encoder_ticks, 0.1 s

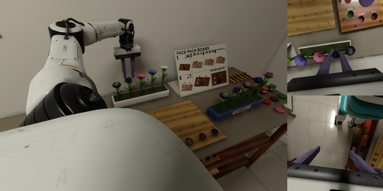R joints 99 42 -62 119 -65 115 -95, 331 -170 372, 0 0 -100, 0 100 0, 128. L joints 38 97 -48 57 -80 85 -129, 271 751 190, 0 0 -100, -100 2 0, 34. Torso joints 402. Base. Head 69 39. Camera 101 80 602, 28 72 -63, 93 -36 0
3179,2523,1341,3403,1304,3359,963,128,2481,3149,1503,2701,1133,3011,583,34,402,0,0,2048,2831,2491

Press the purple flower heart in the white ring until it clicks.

3179,2523,1341,3402,1304,3359,963,128,2483,3149,1511,2699,1127,3020,583,34,402,0,0,2048,2831,2491
